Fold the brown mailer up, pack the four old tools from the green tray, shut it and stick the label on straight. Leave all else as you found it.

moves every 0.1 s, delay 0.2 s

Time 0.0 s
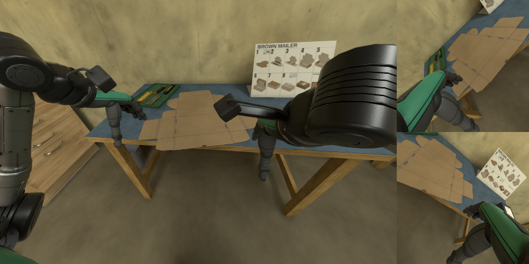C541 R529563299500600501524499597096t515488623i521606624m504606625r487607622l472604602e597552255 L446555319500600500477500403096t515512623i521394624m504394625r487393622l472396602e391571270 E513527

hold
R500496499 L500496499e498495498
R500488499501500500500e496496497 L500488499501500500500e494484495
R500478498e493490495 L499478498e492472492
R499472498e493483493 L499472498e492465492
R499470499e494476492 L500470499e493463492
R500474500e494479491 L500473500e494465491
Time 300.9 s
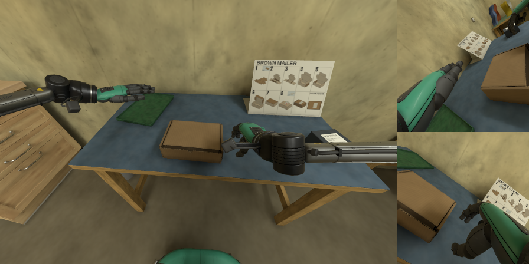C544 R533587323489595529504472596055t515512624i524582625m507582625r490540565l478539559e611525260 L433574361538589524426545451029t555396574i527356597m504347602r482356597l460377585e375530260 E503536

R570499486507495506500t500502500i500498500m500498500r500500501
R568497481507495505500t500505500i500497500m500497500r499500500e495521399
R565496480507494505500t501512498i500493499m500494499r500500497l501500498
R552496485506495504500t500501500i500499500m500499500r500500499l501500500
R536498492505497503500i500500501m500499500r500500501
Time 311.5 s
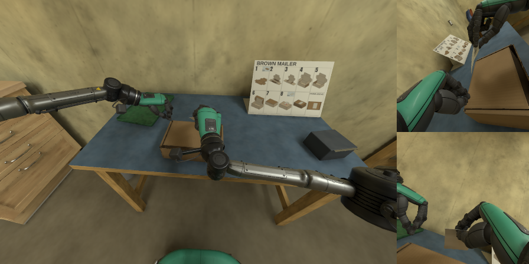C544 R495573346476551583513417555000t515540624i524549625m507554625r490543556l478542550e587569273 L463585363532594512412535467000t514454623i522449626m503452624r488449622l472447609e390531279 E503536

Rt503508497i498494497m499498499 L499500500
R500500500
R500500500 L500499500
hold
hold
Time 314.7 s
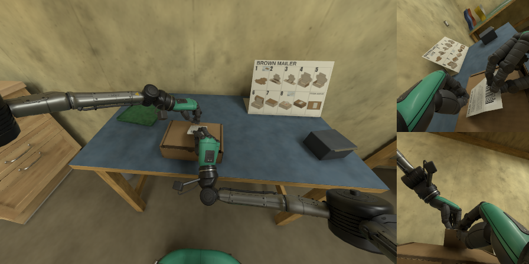C544 R495589339472519594528408527000t515540624i523549625m506554625r490543556l478542550e580581267 L494591360532594512412534467000t514454623i521449626m503452624r488449622l472447609e403530289 E503536

L500509500
hold
R500499499
Rt502510497i498492497m500497498
Rt502512496m500496498
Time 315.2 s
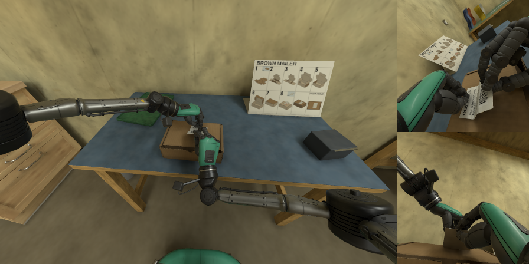C544 R495589339472519594528408527000t515539624i523549625m506553625r490543556l478542550e580581267 L496595360532594512412535466000t514454622i521448626m503451624r488449622l472447609e405533290 E503536

Ri498491496 L499503499
Ri497491496 L500505499
Rt502513496 L500507499
L500508500
L500508500
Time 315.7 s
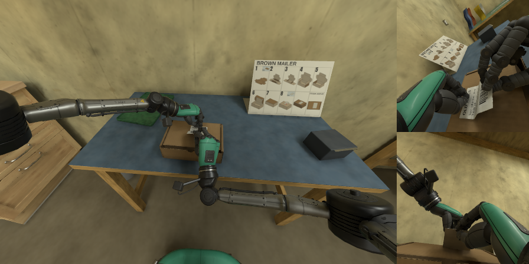C544 R495589339472519594528408527000t515539624i524549625m506552625r490543556l478542550e580581267 L496596360532594512412535466000t514453622i521448626m503451624r488449622l472447609e405533290 E503536

L500509500
Li499516493
L500509500
hold
Li495512495
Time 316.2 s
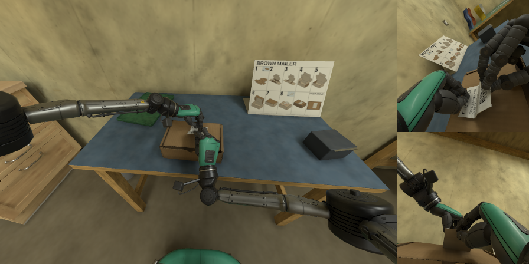C544 R495589339472519594528408527000t514539624i523549625m506552625r490543556l478542550e580581267 L496596360533594513412535467000t514452622i524450625m503451624r488449622l472447609e405534291 E503536

Lm501504499
Rt504513495m500498499
L499508499i498514493
Rt503510496i499493497 L499509499i499515493
R500500500t501503499i500498499m500499500
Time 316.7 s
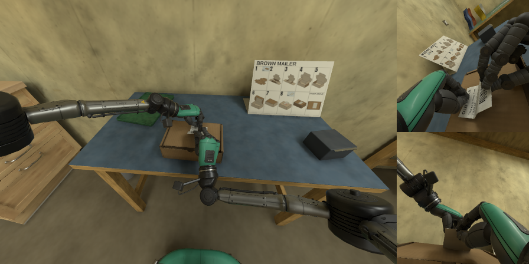C544 R495589339472519594528408527000t514539624i523549625m506553625r490543556l478542550e580581267 L496596361533594513413535467000t513451621i520448626m503452623r488449622l472447609e405534291 E503536

R500501500t500499500i500501500m500501500 L499510499
Rt500499500i500502500m500502500
R500502500i499500500m500501500
R501502498i499501500m500501500
R501502497t500497500i499504500m500504500 L499510499
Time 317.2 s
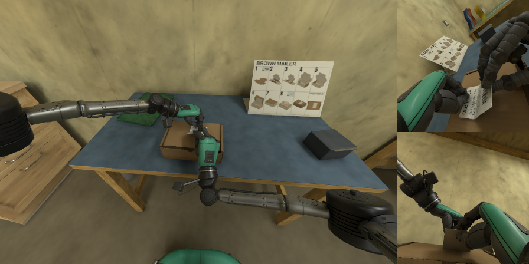C544 R495589339472519594528408527000t514537624i524551625m506554625r490543556l478542550e580582267 L496596361533594513413535467000t514450621i522448626m504452623r488449622l472447609e405534291 E503536

R502502495t501490500i500514501m500510500r500498504l500498504
R502502493t501490499i501512500r500499504l500499503
R503501491t502493499i501508500r500498507l501498505 L499511499
R503499489l501499502
R503498486t504503499r500499505l500500502
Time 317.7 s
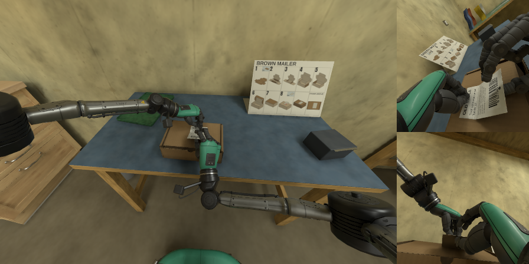C544 R496590337472519594528408527024t513524625i523562625m506563625r490541560l478541554e581582266 L496596361533594513413535467000t514450621i522448626m504452623r488449622l472447609e405534291 E503536

R502497485t505506499r500500502l500500502 L499510499
R501498488t506507499r500500502
Rt505507499
R500500499t504506499l500500502 Lt504487494i498516494m501507498r500504500l500504500
Rt503505500 Lt503491496i498511495m501503499r500500499l501500500
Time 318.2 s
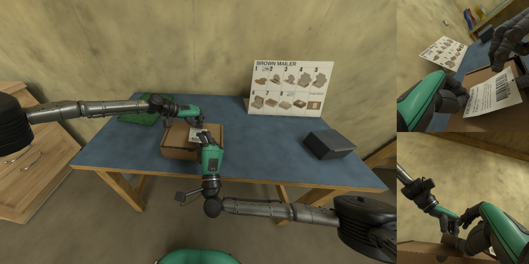C544 R497590332472518594528408527023t515525624i524563625m506564625r490540565l478540557e583582264 L496596360533593513413535467000t514450621i522449626m504452624r488449622l472447609e405534291 E503536

L498510500t503489495i498512495
Rt500501501l501500501 L498511500t503488494m501503499r500498500
Lt503487494i498513494
R500502503t498499500 Lt503486493i497514494m500504499
Rt498499500 Lt503486493m500505499
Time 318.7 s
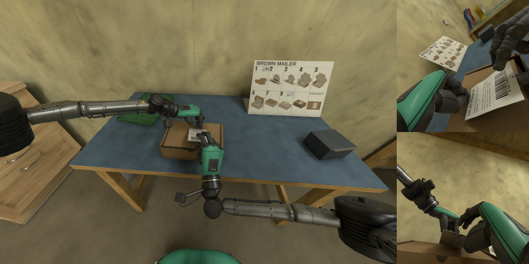C544 R497590331472519594528408527018t518531624i524563625m506564625r490540566l479539559e584582263 L496597361533594513413535467000t514450621i523449626m504451623r488449621l473447609e405534291 E503536

Rt498499500 Lt503485493
Rt498499500 Li497514494
hold
Rt499498500
Lt504485492
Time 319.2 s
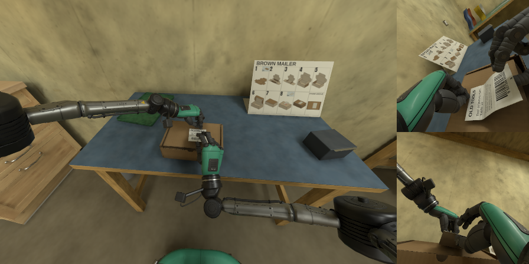C544 R497590332472519594528408527019t515530624i524563625m506564625r490540566l479539559e583583264 L496597361533594513413535467000t514450621i522449626m503451623r488449622l473447609e405534291 E503536

Rt499499501
hold
hold
hold
Rt501500500
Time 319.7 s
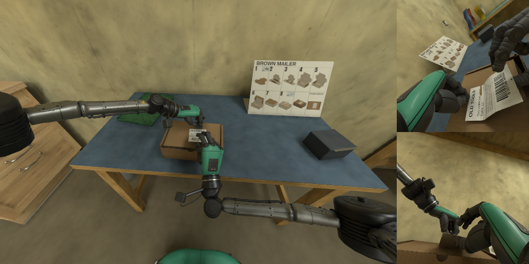C544 R497590332472519594528408527021t514528625i524563625m506564625r490540566l479539559e583583264 L496597360533594513413535467000t514450621i522449626m503451623r488449622l473447609e405534291 E503536

L500501502500500500500
L499498502499500501500
Rt500500499 L496494503
L479490501499501501500t504490495i498511495m501503499r500498500l499499500
L458485497500502500500t502499500i499505498m501500500
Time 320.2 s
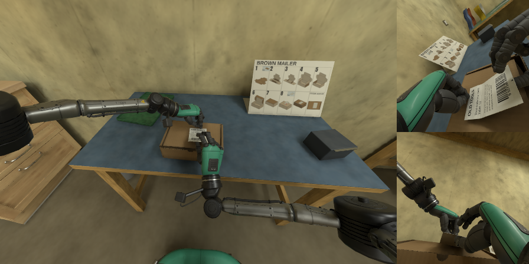C544 R497590331472519594528408527020t515528625i524563625m506564625r490540566l479539559e584582263 L496596360532594513412535467000t514450621i522449626m503451624r488449622l473447609e405534290 E503536

L442484495500503500500t502513503i500494500m500491501r500492500l500494500
L438485494500504500500t501511503m500495501r500498500l500496500
L438487495499504500500t501514503i500495499m500491501r500494500l500494500
L440488495499504500500t500515502i499491500m500489501r500491500l499491500
Rt500501500 L457491496499503500500t500511501m500489500l500492500
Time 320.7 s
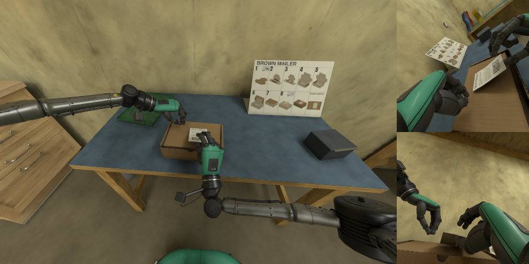C544 R497590331472519594528408527020t515528624i524563625m506564625r490540566l479539559e584582263 L473589359532594512411534471000t515459623i521444626m504446625r488444622l472442609e393532283 E503536

Lt500507500r500493500l501493500
L497499499r500497500l501497500
hold
hold
hold
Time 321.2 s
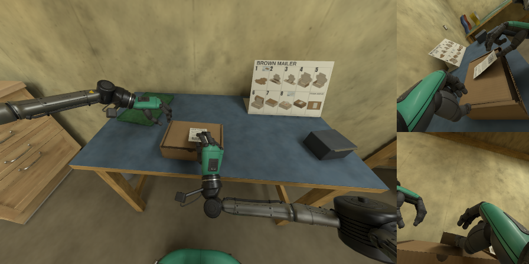C544 R497590331472519594528408527020t515529624i524563625m506564625r490540566l479539559e584582263 L459586358533594510410535473021t515471624i521435626m504434625r487434622l473432609e386532276 E503536

Li500499500
Rt500499501 L500500500t509496500i501492501m500497501
Lt534482495i502467499m500478505r499490502l499497500
Lt548463481i504443488m500446499r498468502l495485499
Lt540448465i505437474m501433487r496441490l490465492
Lt509443456i503461478m501440473r497443481l490457483
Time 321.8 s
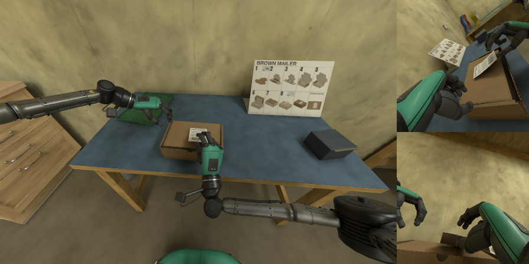C544 R497590331472519594528408527020t515528625i524563625m506564625r490540566l479539559e584582263 L459586358533594510410534473026t528467624i522423627m504427627r487431622l472431609e386532276 E503536

Lt493460467i502482486r497456475l493467481
Lt488479483i501495494l498483488
Rt500501499 Lt493493495i501495494m500495496l499492493
Lt496497499i500499499m500498498r500497496l499495494
R499497502500501500500 Lt497499501i500496495m500499499r500499499
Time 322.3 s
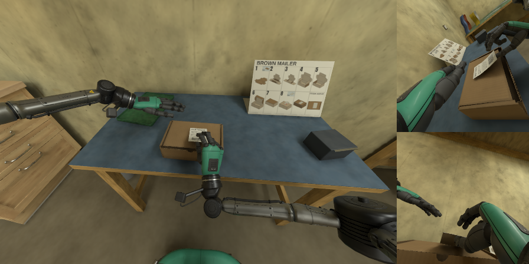C544 R497590331472519594528408527021t515528625i524563625m506564625r490540566l479539559e583582263 L459586358533594510410534473029t560399575i527360601m504349604r482357600l461382591e386532276 E503536

R498493505500501499500 Lr500500499
R497493508500502498500 Lt501501500i500497496r500501500
R496495509500504496500t500499500 Lt501500499r500500499
R495498510500505496500 Lt500499499r500499499
R495500510499505496500
